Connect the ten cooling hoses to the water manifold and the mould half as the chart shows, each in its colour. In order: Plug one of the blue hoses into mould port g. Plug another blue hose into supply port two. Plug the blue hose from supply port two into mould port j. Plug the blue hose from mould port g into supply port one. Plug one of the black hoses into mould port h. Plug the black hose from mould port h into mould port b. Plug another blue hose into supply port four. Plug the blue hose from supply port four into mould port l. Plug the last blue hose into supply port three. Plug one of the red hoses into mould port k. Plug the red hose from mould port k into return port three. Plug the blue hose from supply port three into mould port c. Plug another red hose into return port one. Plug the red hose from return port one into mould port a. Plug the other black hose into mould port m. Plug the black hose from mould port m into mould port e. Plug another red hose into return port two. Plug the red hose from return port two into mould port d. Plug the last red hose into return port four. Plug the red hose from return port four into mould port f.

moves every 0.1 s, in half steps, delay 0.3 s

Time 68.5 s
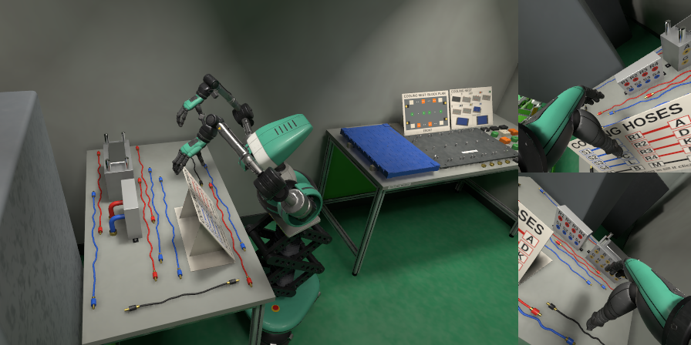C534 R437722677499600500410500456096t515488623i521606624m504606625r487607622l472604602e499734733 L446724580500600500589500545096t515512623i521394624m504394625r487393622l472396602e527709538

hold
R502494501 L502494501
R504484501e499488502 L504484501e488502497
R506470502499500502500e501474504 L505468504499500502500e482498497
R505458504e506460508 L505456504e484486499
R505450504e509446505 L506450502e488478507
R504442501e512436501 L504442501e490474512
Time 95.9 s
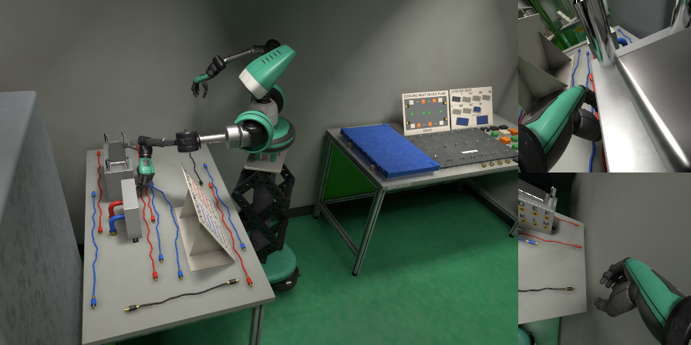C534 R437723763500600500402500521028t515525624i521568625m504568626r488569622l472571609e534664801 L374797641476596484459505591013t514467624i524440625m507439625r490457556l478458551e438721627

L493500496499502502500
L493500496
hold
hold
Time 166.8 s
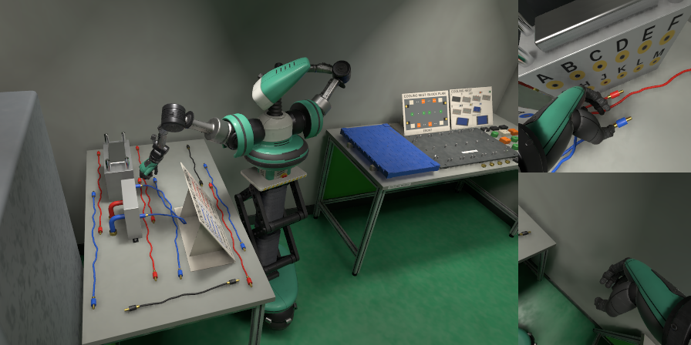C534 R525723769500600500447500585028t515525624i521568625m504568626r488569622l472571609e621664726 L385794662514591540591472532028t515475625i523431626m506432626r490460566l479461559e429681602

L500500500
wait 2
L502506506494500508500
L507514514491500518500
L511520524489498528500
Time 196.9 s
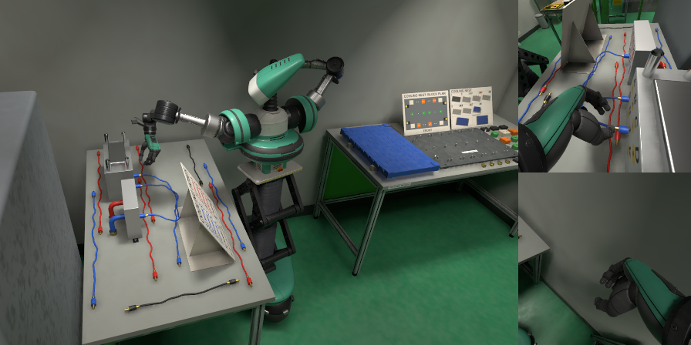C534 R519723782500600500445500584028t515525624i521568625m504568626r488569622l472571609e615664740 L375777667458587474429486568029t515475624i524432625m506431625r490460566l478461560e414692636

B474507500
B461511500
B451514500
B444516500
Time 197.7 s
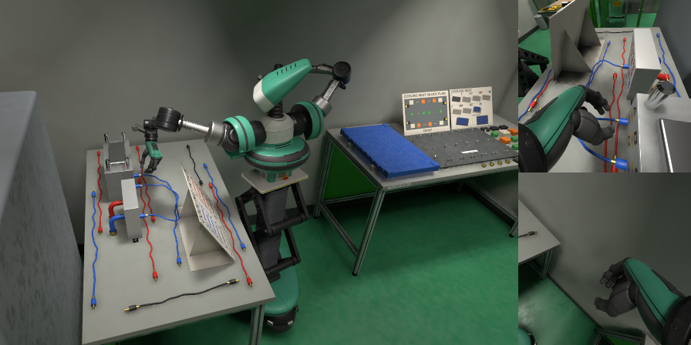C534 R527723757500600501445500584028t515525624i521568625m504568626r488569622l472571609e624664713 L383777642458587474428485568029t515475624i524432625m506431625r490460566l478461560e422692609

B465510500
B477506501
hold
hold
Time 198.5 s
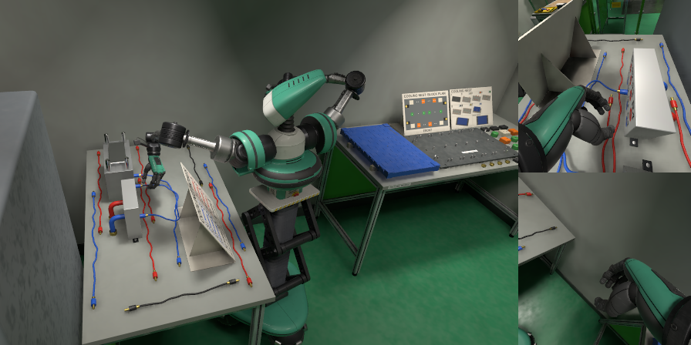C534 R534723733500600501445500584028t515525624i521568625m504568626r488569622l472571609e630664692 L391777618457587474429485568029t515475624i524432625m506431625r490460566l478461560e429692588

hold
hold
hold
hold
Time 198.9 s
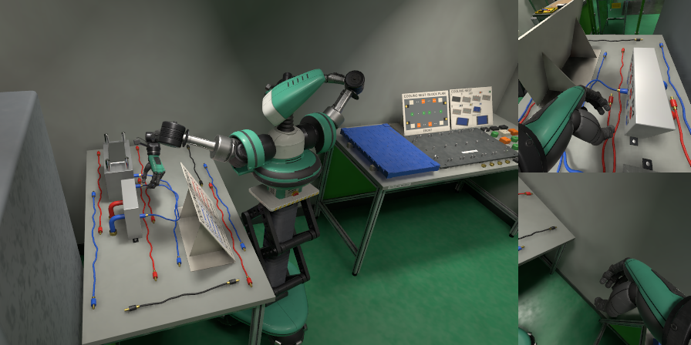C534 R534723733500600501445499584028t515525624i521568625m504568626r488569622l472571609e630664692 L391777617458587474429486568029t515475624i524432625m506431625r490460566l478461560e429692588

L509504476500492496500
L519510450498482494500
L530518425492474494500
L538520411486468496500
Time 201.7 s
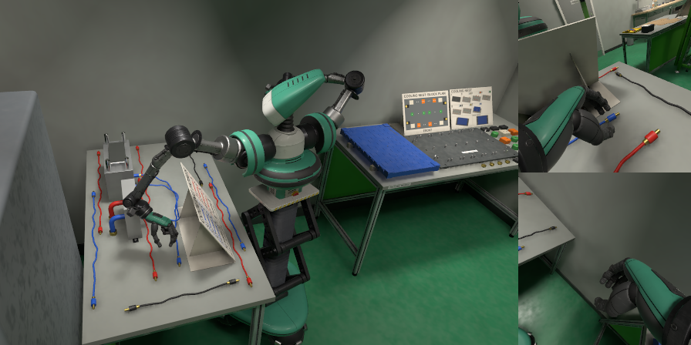C534 R534723733500600500445500584028t515525624i521568625m504568626r488569622l472571609e630664692 L429788529520591463402517488029t515475624i524432625m506431625r490460566l478461560e442686558

L509522474
hold
L502498502500500500500
hold
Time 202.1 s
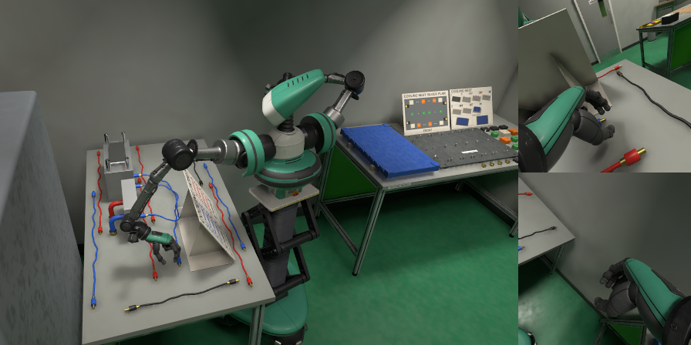C534 R534723733500600501445500584028t515525624i521568625m504568626r488569622l472571609e630664692 L434796515530592475407523473029t515475624i524432625m506431625r490460566l478461560e440697554

hold
L498484512
L497468526
L493460548
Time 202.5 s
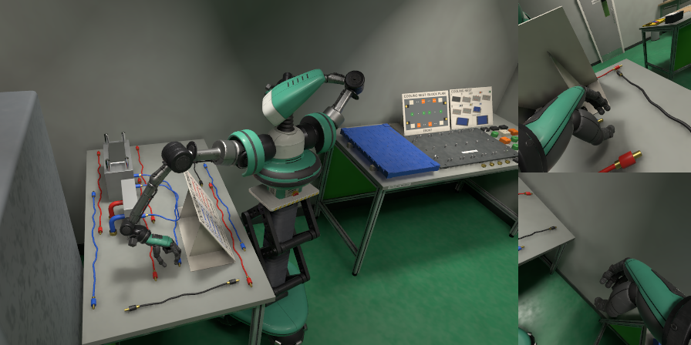C534 R534723733500600500445500584028t515525624i521568625m504568626r488569622l472571609e630664692 L435796516530592475407523472029t515475624i524432625m506431625r490460566l478461560e440697554

L494466562500498500500
L494494568500496500500
L494524566
L493538550
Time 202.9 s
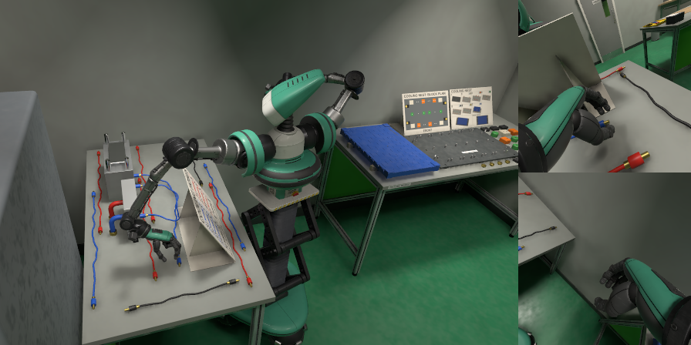C534 R534723733500600501445500584028t515525624i521568625m504568626r488569622l472571609e630664692 L433790523529592475406522473029t515475624i524432625m506431625r490460566l478461560e441689556

L495536532
L496522516
hold
hold
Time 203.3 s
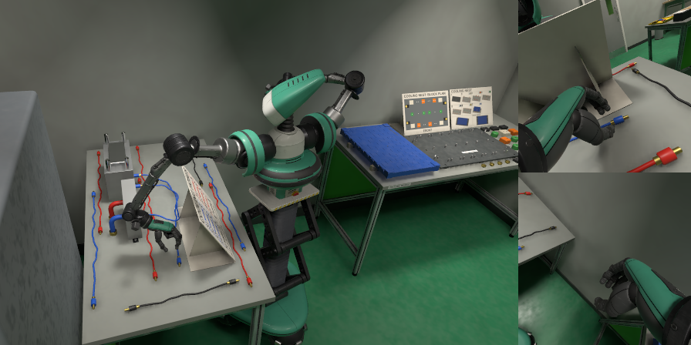C534 R534723733500600501445500584028t515525624i521568625m504568626r488569622l472571609e630664692 L432795535530592475407522471029t515475624i524432625m506431625r490460566l478461560e440692556

hold
L518506490498502508500
L534516481496506514500
L543526475494508520500
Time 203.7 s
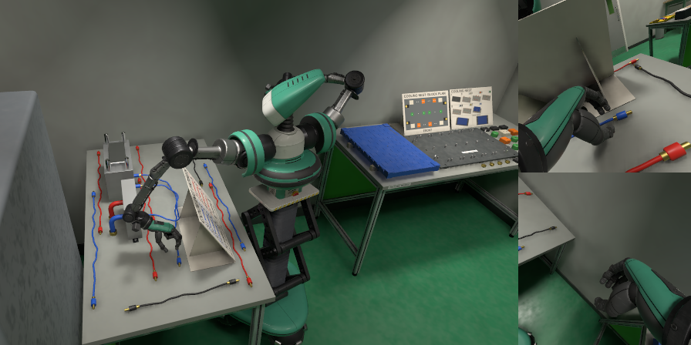C534 R534723733500600501445500584028t515525624i521568625m504568626r488569622l472571609e630664692 L432797536530592475407522471029t515475624i524432625m506431625r490460566l478461560e440693556

L543534477494508520500
L532538485496504514500
L514536494498502506500
L502530498
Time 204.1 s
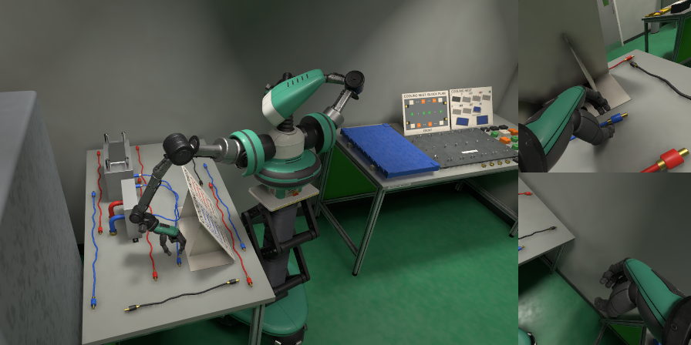C534 R534723733500600501445500584028t515525624i521568625m504568626r488569622l472571609e630664692 L438801532519594472404511475029t515475624i524432625m506431625r490460566l478461560e441688557

L498520500
L500510500
Li500501500
Lt500496499i500503499m500503499r500500499l500500499
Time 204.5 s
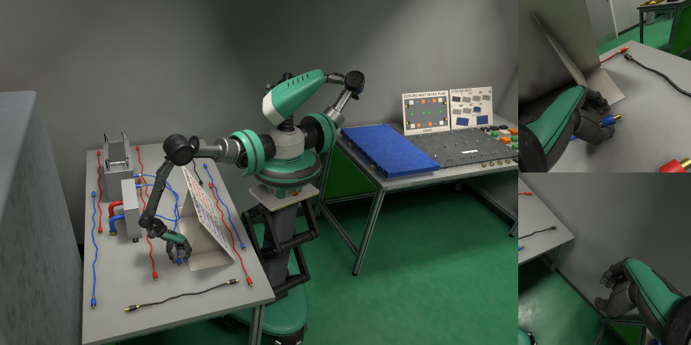C534 R534723733500600500445500584028t515525624i521568625m504568626r488569622l472571609e630664692 L441808530514594470403507476029t515475624i524432625m506431625r490460566l478461560e440691556

Lt501490498i499505499m500505499r500500497l501500497
L500506502t501485497i499507498m500507498
L498502502t501486496i499507498m499506498r500500497
L498498502t501490497i499507498m499506499r500500497l500500498
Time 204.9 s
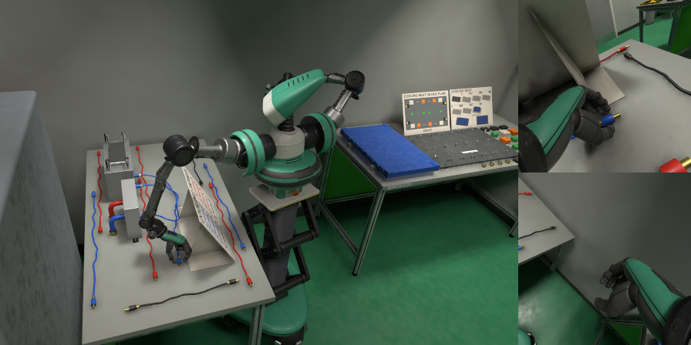C534 R534723733500600500445500584028t515525624i521568625m504568626r488569622l472571609e630664692 L441808530514594470403506476026t516474624i524434625m506433624r490460565l478461559e440691556

L498498502t501490497i499508498m499506499l500500498
Lt500496499i500505499m500503500r499500497l500500498
Lt500495499r499500497l501499498
Lt500493498i500505499m500504499l501499498
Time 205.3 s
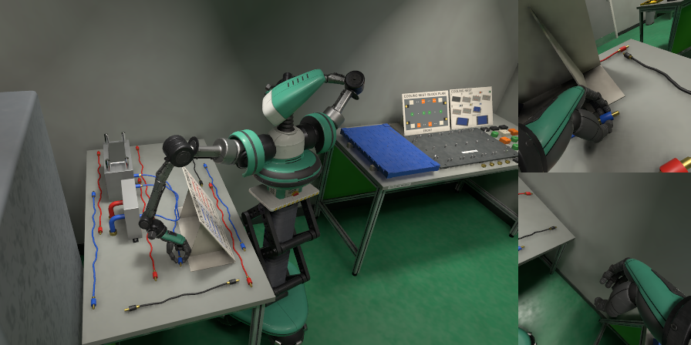C534 R534723733500600501445500584028t515525624i521568625m504568626r488569622l472571609e630664692 L441808531514594470403507476014t516466622i523437624m506437624r491460561l479461555e440691556

Li499505499r500499498l500499498
hold
L500496500
L496484498t501492498r500499499l500499498
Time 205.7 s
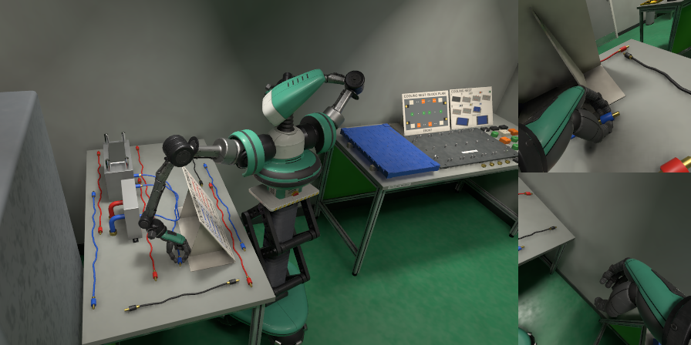C534 R534723733500600501445500584028t515525624i521568625m504568626r488569622l472571609e630664692 L441808531514594470403507476015t516467623i524438625m506437624r490460558l479460553e440691556

L490468498
L476450501500504500500
L466438507500510500500i500505499m500504499r500499499
L463430529502522500500
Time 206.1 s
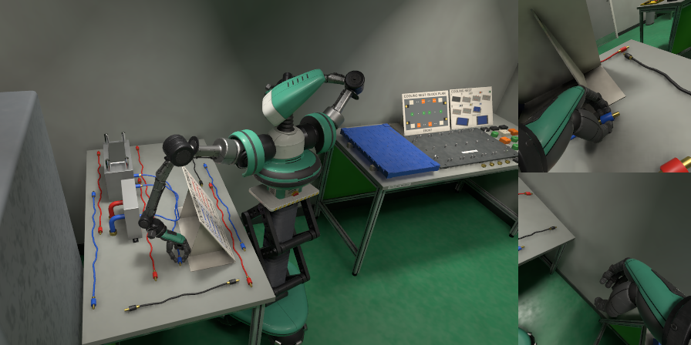C534 R534723733500600501445500584028t515525624i521568625m504568626r488569622l472571609e630664692 L440806530514594470403507476015t516467623i523438625m506437624r490459557l478459551e441688557

L467430551504532500500t501491498i499506499r500499499e522442517
L473440557504538500500t501489497i499506498m500505498e522450517
L477458551502538502500t501487496i499507498m500506498
L481480542502538500500t501486495i499508497m500507497
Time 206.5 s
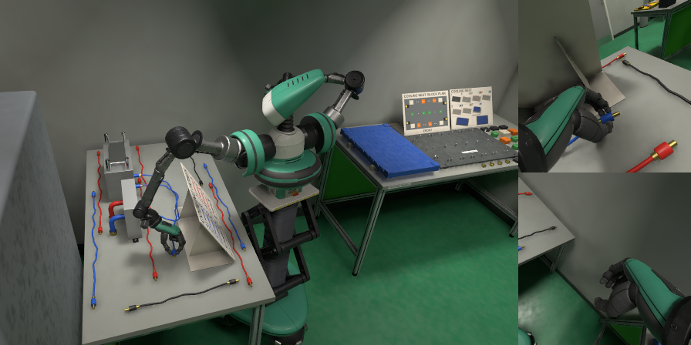C534 R534723733500600501445500584028t515525624i521568625m504568626r488569622l472571609e630664692 L434793534511595470401507487015t516467623i524438625m506437625r490458556l478458551e445678560

L483492538504538500500
L485500534504538500500t500491497i499506498m500505498
L485500532504538500500
L485500534504538500500
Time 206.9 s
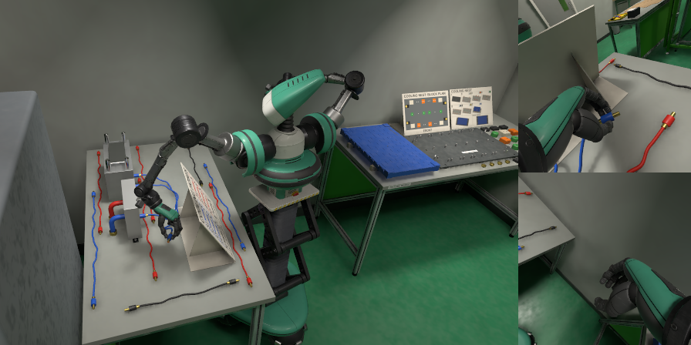C534 R534723733500600500445500584028t515525624i521568625m504568626r488569622l472571609e630664692 L429785545502595470401507515014t516466623i524438625m507438624r490457556l478458551e447672563

L485498534504538500500
L485498534504538498500
L485498532504538498500
L485500532504538498500
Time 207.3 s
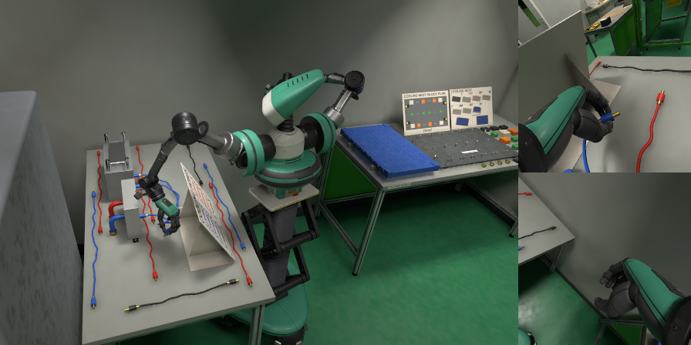C534 R534723733500600501445500584028t515525624i521568625m504568626r488569622l472571609e630664692 L426786552494596473409506541014t516467623i523438625m507438624r490457556l478458551e447671566

L485500532504538500500
L485500534502538500500
L485500534502538498500
L483506538502538498500
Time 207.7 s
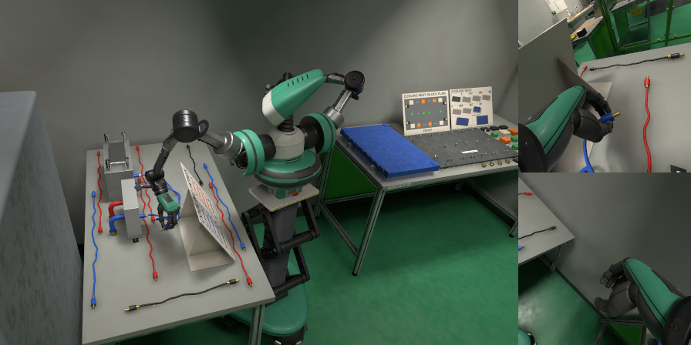C534 R534723733500600501445500584028t515525624i521568625m504568626r488569622l472571609e630664692 L422786559489597478424506564014t516467623i523438625m507438624r490457556l478458551e446670568

L479514543504538498500t501490498
L475524551504538498500
L473530553502538498500
L477528547502532498500
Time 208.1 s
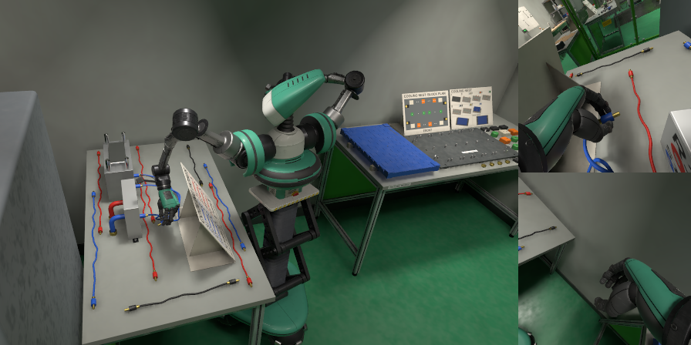C534 R534723733500600501445500584028t515525624i521568625m504568626r488569622l472571609e630664692 L419787567485597483444505583014t516467623i523438625m507438624r490457556l478458551e444671570

L483524536502522498500t502488496i499507498m499506498
L490512520500512500500t502490497i499506499m499505499
L496504508
Lt501490497m500505498
